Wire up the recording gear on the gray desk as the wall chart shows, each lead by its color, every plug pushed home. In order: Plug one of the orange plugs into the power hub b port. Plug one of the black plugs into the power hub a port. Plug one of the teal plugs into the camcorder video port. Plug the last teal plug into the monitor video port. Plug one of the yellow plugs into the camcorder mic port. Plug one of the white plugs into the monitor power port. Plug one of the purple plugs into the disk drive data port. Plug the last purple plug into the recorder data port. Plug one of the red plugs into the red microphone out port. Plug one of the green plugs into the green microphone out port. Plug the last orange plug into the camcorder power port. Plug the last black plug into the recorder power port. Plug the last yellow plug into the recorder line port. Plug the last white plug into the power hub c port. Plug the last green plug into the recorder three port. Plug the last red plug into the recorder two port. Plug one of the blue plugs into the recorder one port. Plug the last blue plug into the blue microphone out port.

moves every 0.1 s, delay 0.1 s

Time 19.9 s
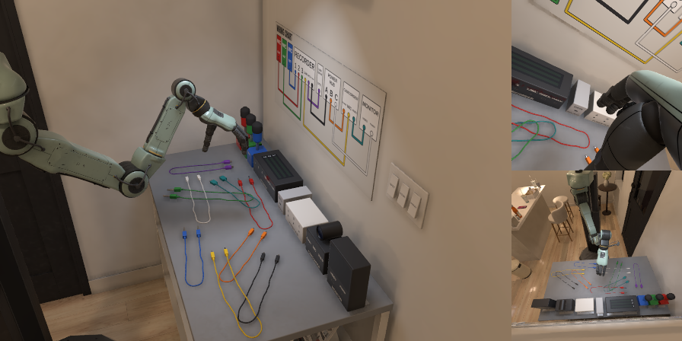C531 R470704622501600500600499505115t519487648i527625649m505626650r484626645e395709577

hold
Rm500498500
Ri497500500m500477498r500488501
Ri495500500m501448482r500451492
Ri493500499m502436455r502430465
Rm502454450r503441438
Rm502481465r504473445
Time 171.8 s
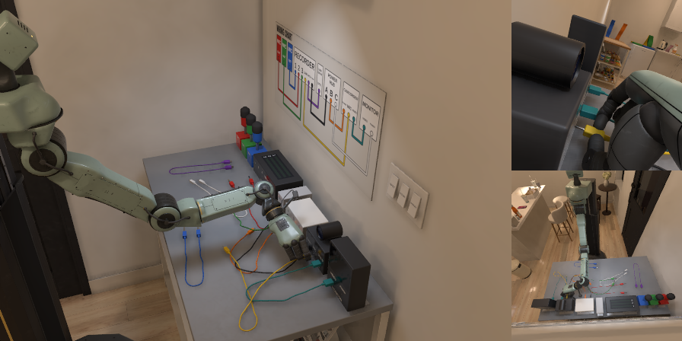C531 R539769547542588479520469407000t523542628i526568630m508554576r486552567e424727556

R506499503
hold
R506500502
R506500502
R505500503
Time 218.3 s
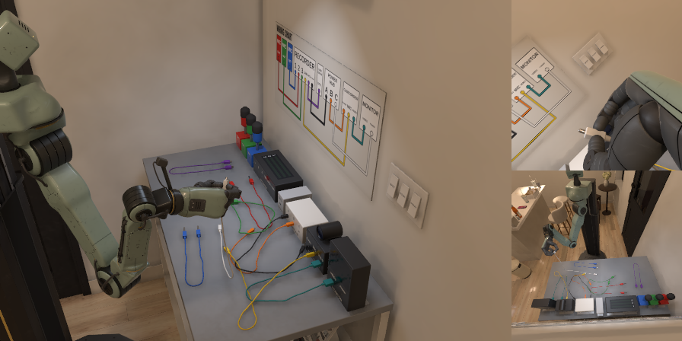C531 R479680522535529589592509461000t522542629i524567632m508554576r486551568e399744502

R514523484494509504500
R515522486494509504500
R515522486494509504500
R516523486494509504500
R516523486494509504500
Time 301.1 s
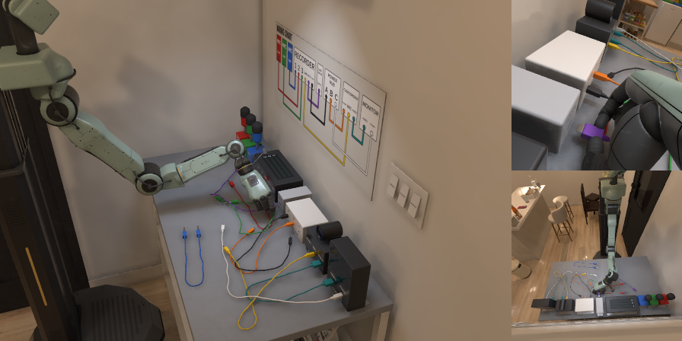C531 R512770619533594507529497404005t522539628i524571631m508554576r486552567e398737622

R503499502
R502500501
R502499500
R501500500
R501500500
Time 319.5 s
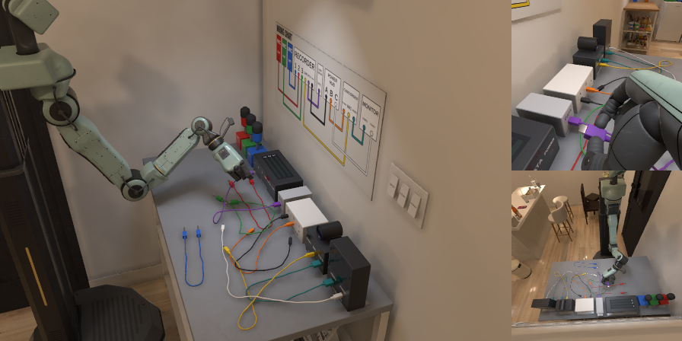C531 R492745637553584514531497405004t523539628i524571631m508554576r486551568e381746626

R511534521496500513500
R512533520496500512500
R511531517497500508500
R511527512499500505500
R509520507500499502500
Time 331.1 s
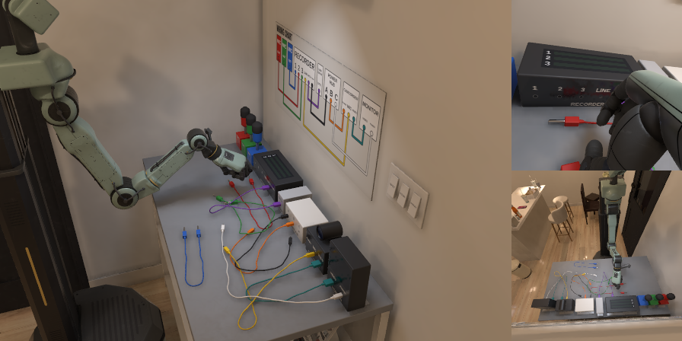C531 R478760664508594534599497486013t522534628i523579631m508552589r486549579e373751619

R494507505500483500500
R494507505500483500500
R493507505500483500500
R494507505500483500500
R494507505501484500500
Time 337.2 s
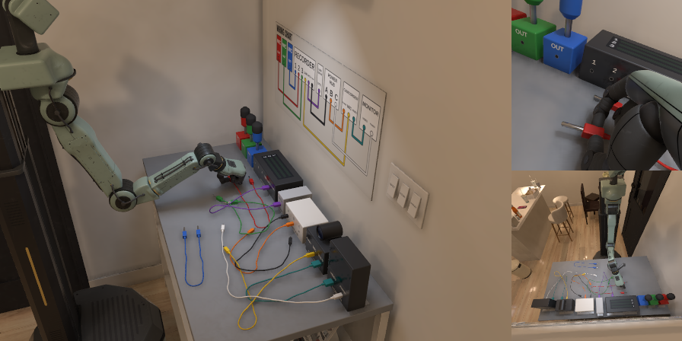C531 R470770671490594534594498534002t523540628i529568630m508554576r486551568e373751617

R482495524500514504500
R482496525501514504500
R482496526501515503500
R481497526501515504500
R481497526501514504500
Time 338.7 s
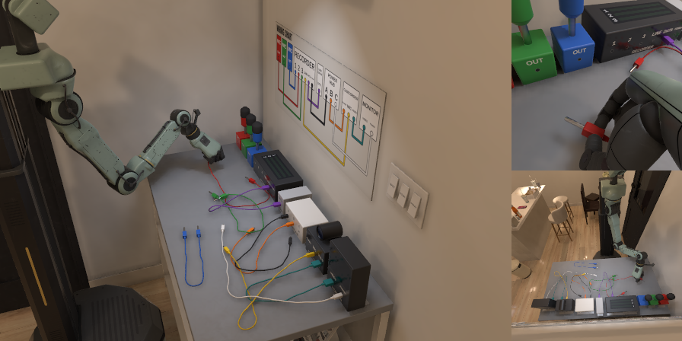C531 R448766711499590544585524453002t525540628i524568630m508554576r486551568e369748640

R494500521502514506500
R494500522503514506500
R494500521503514506500
R494500521502514507500
R495499521502514507500
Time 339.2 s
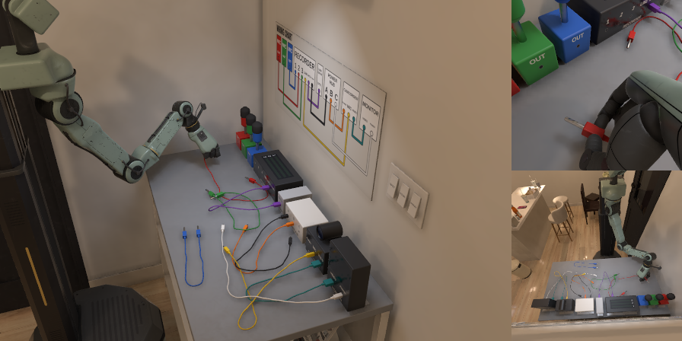C531 R445766723502587549565536433002t525540628i525568630m508554576r486551568e372742651

R496499521502514506500
R499501520502514505500
R503503521503514504500
R507505521504515503500t501516492
R510506520503515502500
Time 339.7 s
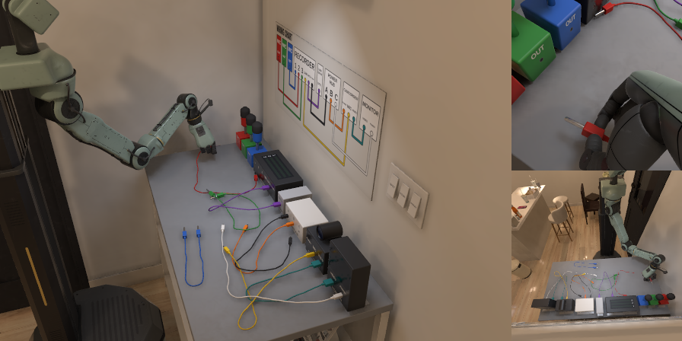C531 R445766735507586551540545420002t526540628i525568630m508554576r486551568e377733662

R510506519503514502500
R509505516503512501500
R507503511502508501500
R505502506501505501500
R503501503
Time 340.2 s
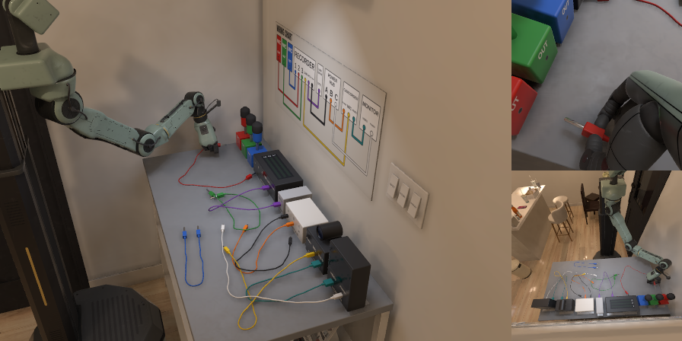C531 R450770745517583553518550415002t525540628i525568630m508554576r486551568e382723670

hold
hold
B501500500
B508500500
B517500500
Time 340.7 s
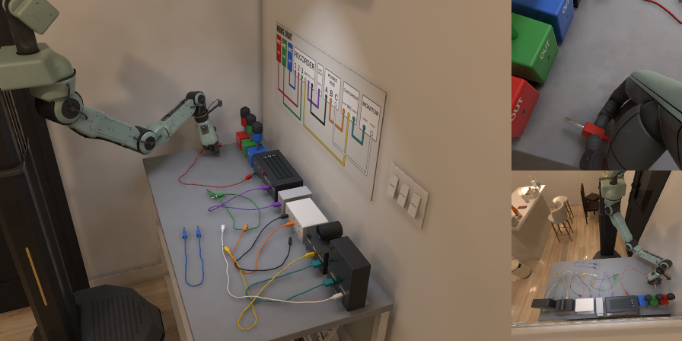C531 R451770745518583553517550415002t525540628i525568630m508554576r486551568e383722671

B521500500
Rt500516492 B515500500
hold
hold
hold
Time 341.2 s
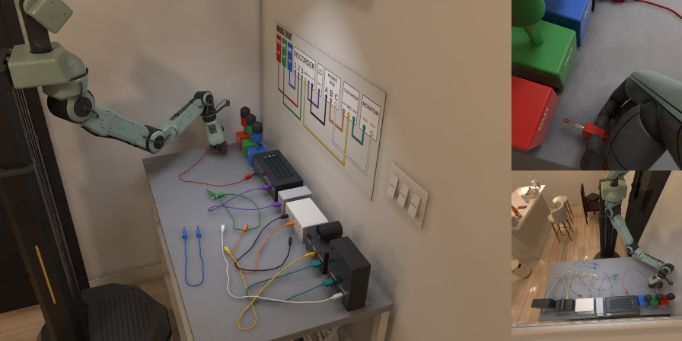C531 R459771748517583552516550415002t525540628i525568630m508554576r486551568e390722674

hold
hold
hold
hold
R500499500
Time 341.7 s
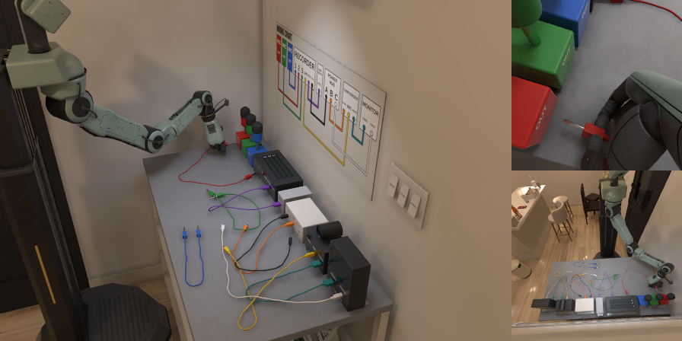C531 R458770748517583553517550415002t524540628i525569630m508554576r486551568e390722674

R502500500500499499500
R504500500500498498500
R504499501500497498500
R504499501501497497500
R505499501501497497500
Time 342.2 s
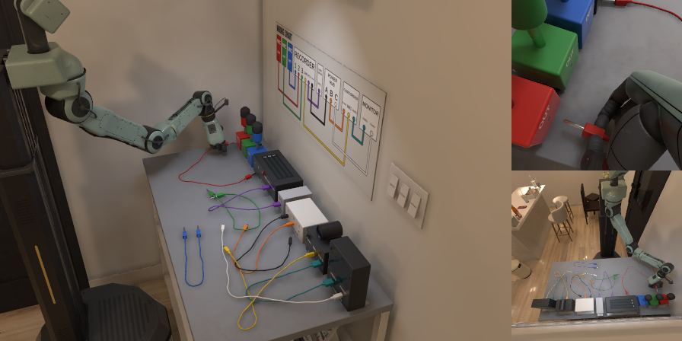C531 R459770748518583553520550416002t524540628i525569630m508554576r486551568e390722673

R506500501500496497500
R505499502500497497500
R503500501501498498500
hold
hold
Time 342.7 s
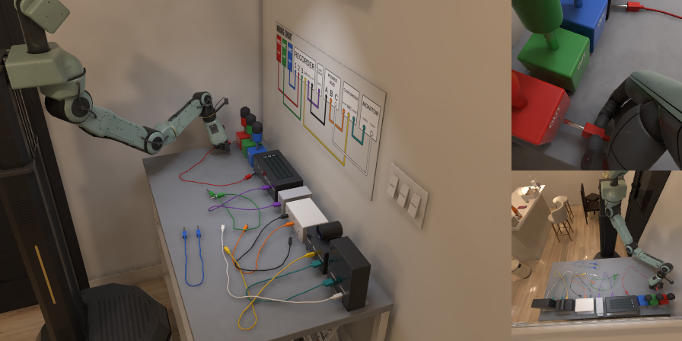C531 R462769749519581555528550418002t524540628i525569630m508554576r486551568e389724673

hold
R500499500
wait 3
R501500500
R502500501
R503500501
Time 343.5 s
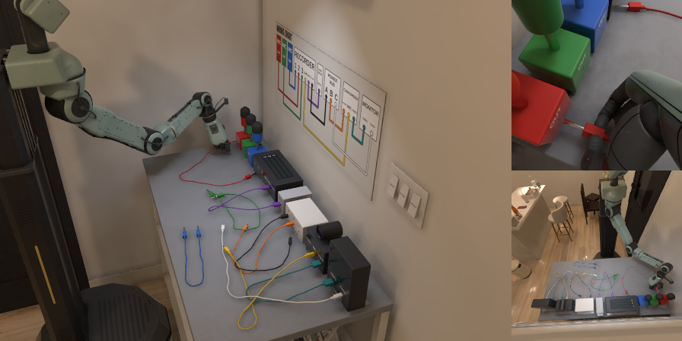C531 R462769749519581555528550418002t524540628i525569630m508554576r486551568e389724672

hold
R502500500
R502500501
R502500501
R502500501t500516492i503484491
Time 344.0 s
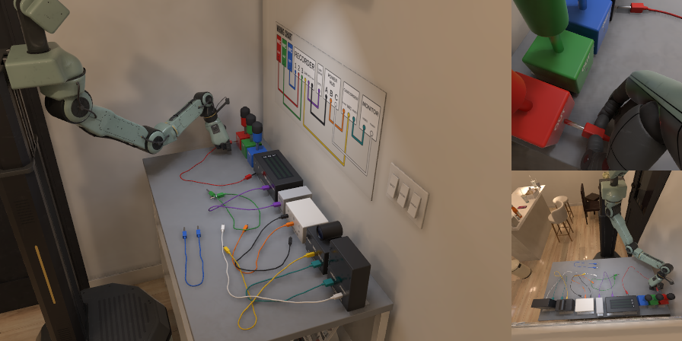C531 R463769750519581555528550418002t524540628i525569630m508554576r486551568e390722673

R503500501
R503499501
R503499501
R503499502
R503499502
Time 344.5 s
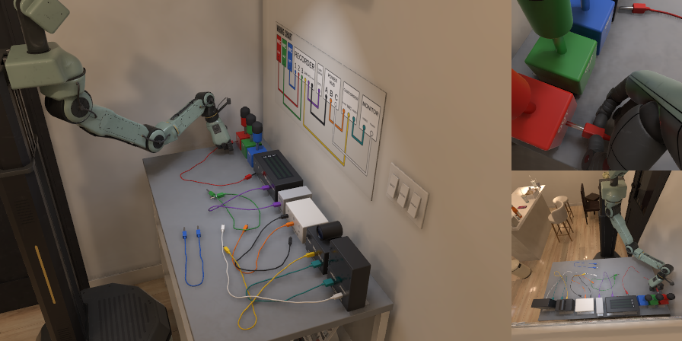C531 R465770750519581555527550418002t523541628i526569631m508554576r486551568e391721673

R503499502
hold
R502499501
R503499501
R503499502
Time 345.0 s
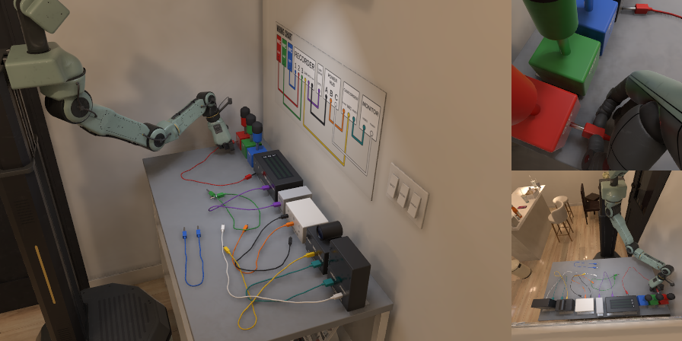C531 R466770750519581555527550418002t523541628i526569631m508554576r486551568e392720674

R503499502
R500500500
hold
hold
hold
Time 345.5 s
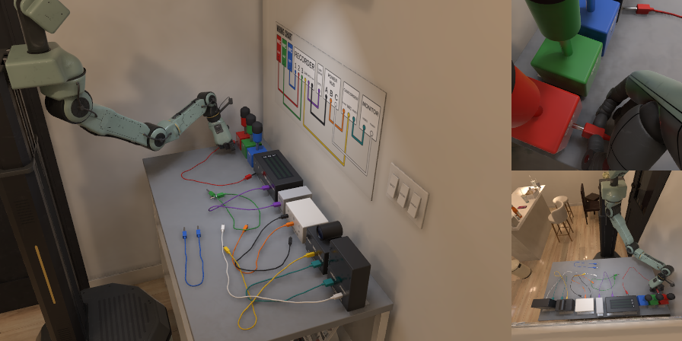C531 R467770750519581556527550418002t523541628i526569631m508554576r486551568e392720674

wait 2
R499499500
hold
R500499501
R501499501
R502499501
R503499501
R504499502
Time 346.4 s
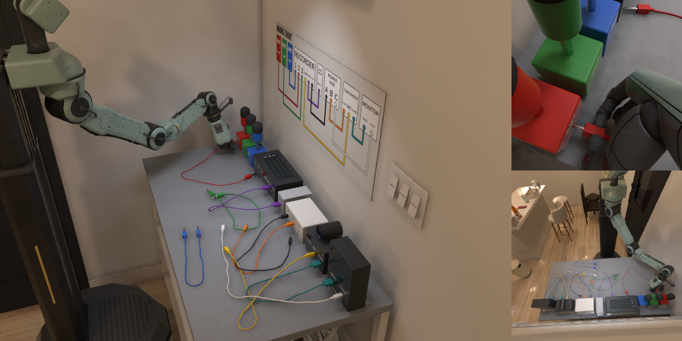C531 R467770751519581555527550418002t523541628i526569631m508554576r486551568e393719675

R504499502
hold
R503499501
R504499502
R505499502
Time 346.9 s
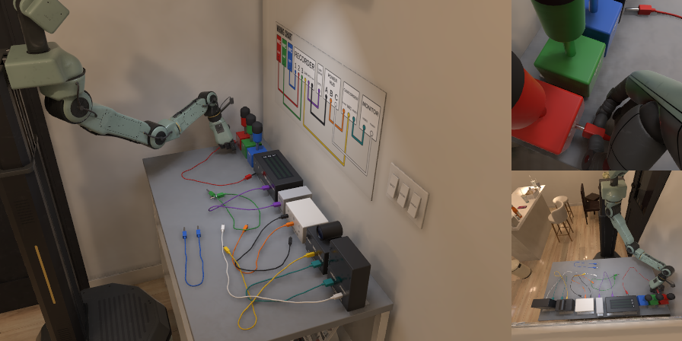C531 R468770751519581555527550418002t523541628i526569631m508554576r486551568e393718675

R505499502
R505499502
R506499502t503515493i502484490
R506499502
R506500502
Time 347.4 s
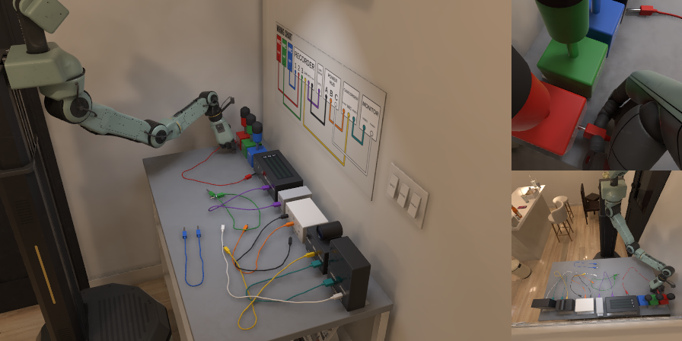C531 R469769751519581555527550418002t522541628i524569631m508554576r486551568e394717675

R506500502
R506500502
R506500502
R506500502
hold
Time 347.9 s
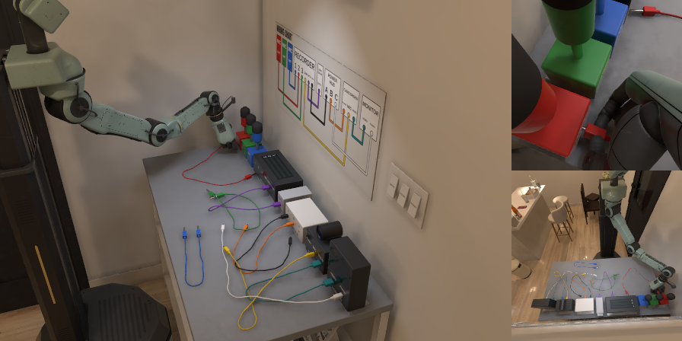C531 R470769752519581555528550418002t522541628i524569631m508554576r486551568e395716676

R505500501
R505500501
R505500502
R505500502
R505500502
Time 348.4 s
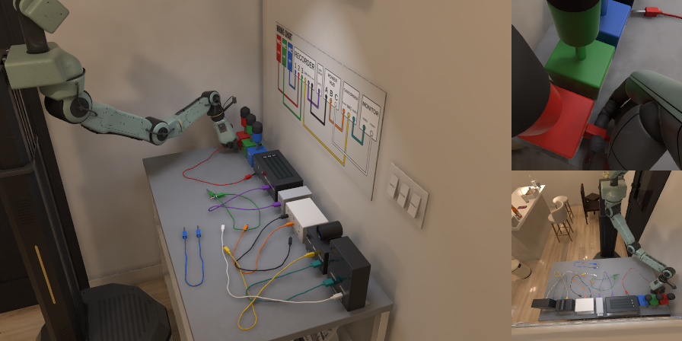C531 R471769752519581555528550418002t522541628i524569631m508554576r486551568e396715677

hold
hold
R504500501
R503500500
R501500500
R500500500
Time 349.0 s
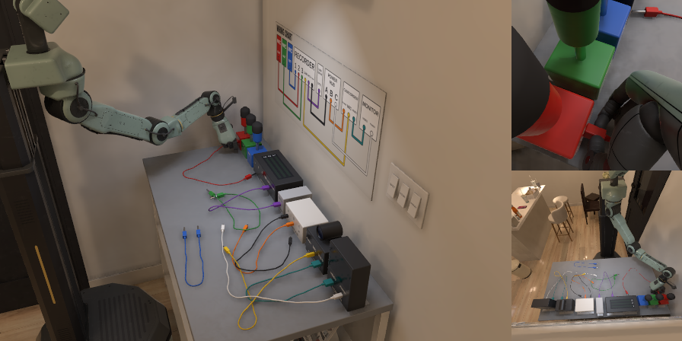C531 R471769752519581555528550418002t522541628i524569631m508554576r486551568e396715676

R499500499
R498500499
hold
hold
hold
R499500499
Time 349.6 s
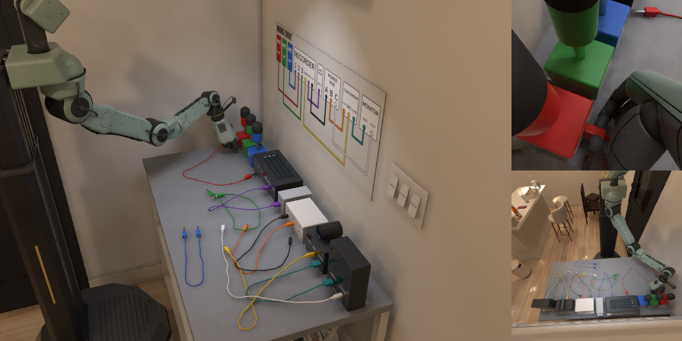C531 R471769752519581556528550418002t523541628i524569631m508554576r486551568e395716676

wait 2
Rt501508497i502491496
Rt499500500i500499500
Rt500499500i500501500
hold
Rt500499499i500501499
hold
Rt500495501i499505500m500500501r500500501
Rt500492501i499510499m500499506r500498505
Rt499494501i499508500m500498509r500497508
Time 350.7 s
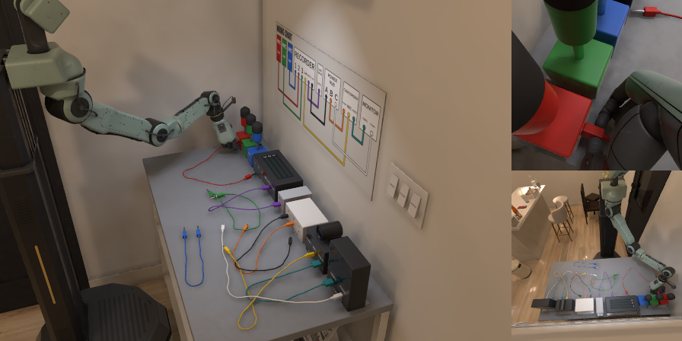C531 R470769752519581555528550418009t523536629i524574631m508554577r486551568e395716676

Rt499499500i499503500m500498509r500498508
Rt499502499m500500507r500499506
Rt500502500i500499500r500500504
Rm500501503
Rt500501500
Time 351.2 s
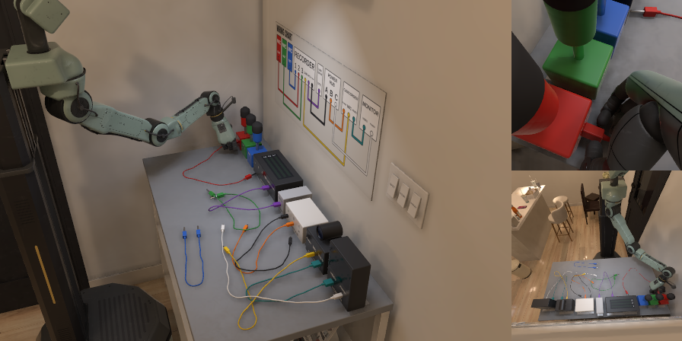C531 R470769752519581555528550418013t522533629i523579631m508553589r486548579e395716676

Rm500500501
R499498498
R497495495
R494490491
R491484487
R490484482498497500500
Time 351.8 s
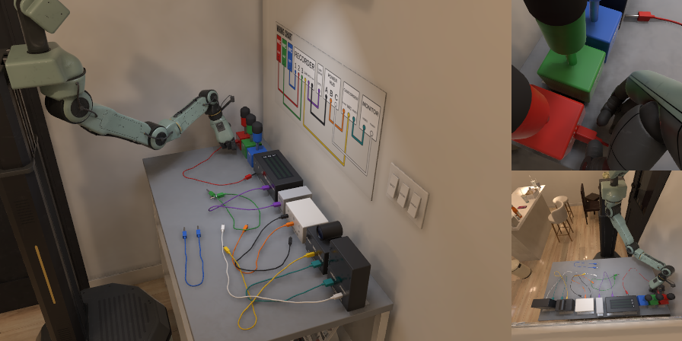C531 R468766749519581556528550418013t522534629i523579631m508553590r486548579e394719674

R491486478497491499500
R493490476496487498500
R494493476495486497500
R494495476494485497500
R494496476494485498500
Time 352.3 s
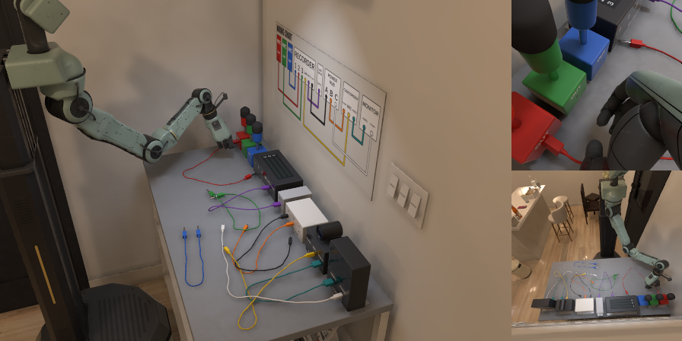C531 R463760736511584553546543422013t522534629i523579631m508553590r486548579e389729666

R496496477495486498500
R496496480495487498500
R497496485496490498500
R498498490498494499500
R499499494499497499500
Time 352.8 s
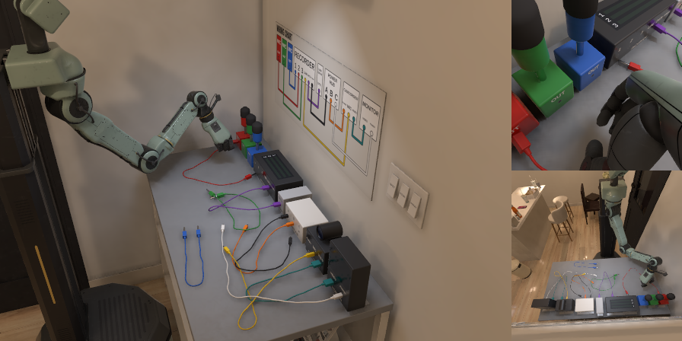C531 R461758726503588547564535431013t522534629i523579631m508553590r486548579e386736658

R499500497499499500500
hold
hold
hold
R500501500
Re499497498
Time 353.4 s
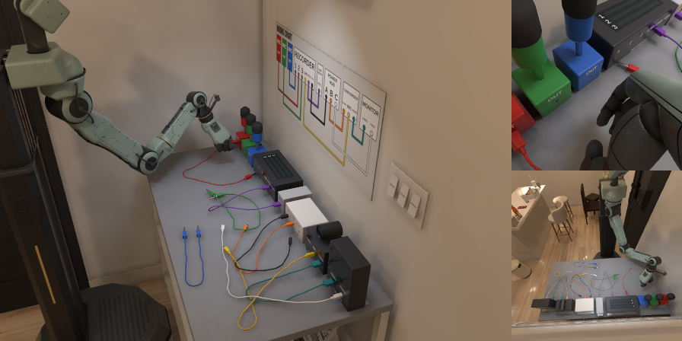C531 R460758724502589546566534433013t522534629i523579631m508553590r486548579e386737657

Re498493497
Re497491497
Re497490496
Re496488495
Re496486495
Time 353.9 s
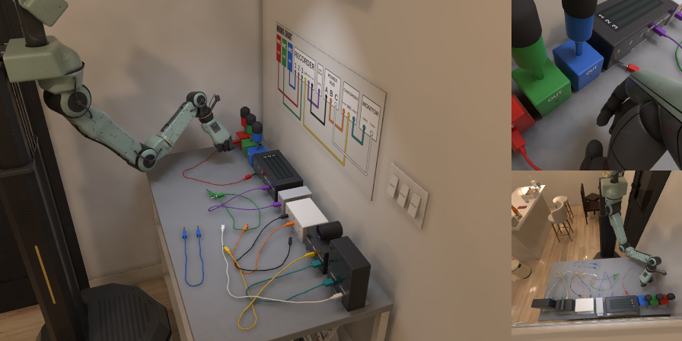C531 R460758724502589546566534433013t522534629i523579631m508553590r486548579e385733656

R500501500e496485495
Re496485495
Re496485495
Re496485495
Re496484496
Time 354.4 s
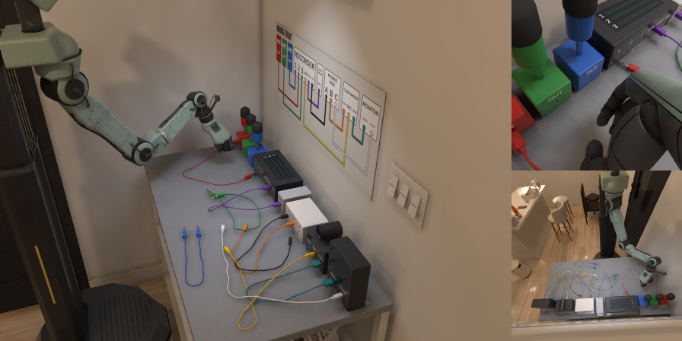C531 R460758725502589546566534433013t522534629i523579631m508553590r486548579e383725653

R500499500e497485496
Re497487497
Re498490498
Re498493498
hold
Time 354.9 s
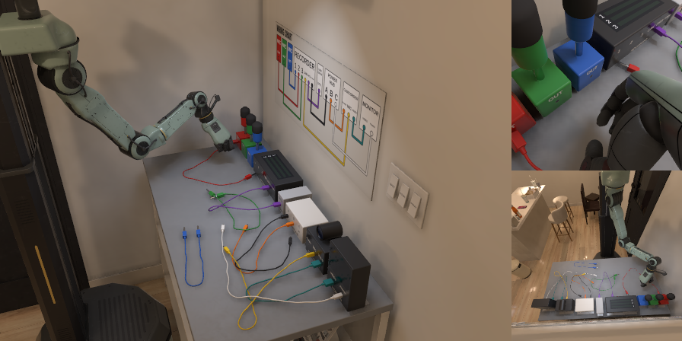C531 R460758725502589546566534433013t522534629i523579631m508553590r486548579e381717652

hold
hold
hold
hold
R500499497500498499500
R500499494500495499500
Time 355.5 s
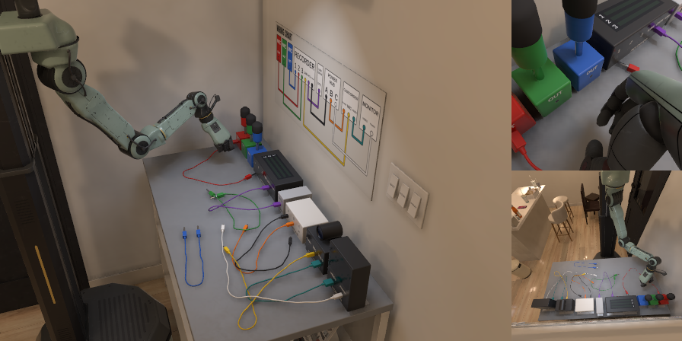C531 R460758725502589546566534433013t522534629i523579631m508553590r486548579e381716652

R500500490500491498500
R501500487499488497500
R501500483499486497500
R501500482500484497500
R501501482499483497500
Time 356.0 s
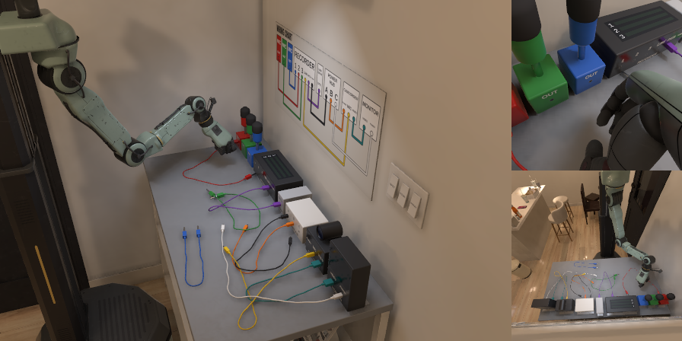C531 R460758717496589545581529449013t522534629i523579631m508553590r486548579e378720645

R501500481499483496500
R500500481500483496500
R500500481500483496500
R500500481499483496500
R500500482499483497500
